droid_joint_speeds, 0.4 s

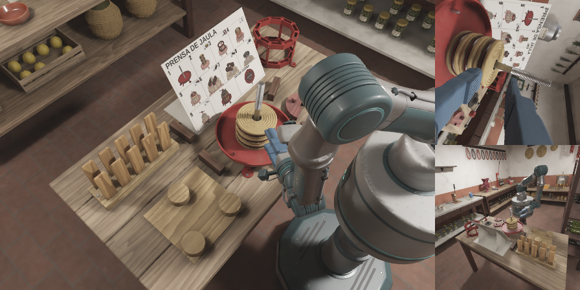R joints -56 53 137 -89 78 -80, 406 120 222, 77 -60 -21, 17 -12 98, 42. Torso joints 255. Base. Camera 171 669 1029, 35 -43 -83, -79 -62 -1

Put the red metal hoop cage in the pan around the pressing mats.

[0.02, -0.19, -0.05, 0.07, 0.00, -0.01, 0.60, 0.000, 0.000, 0.000, 0.000]
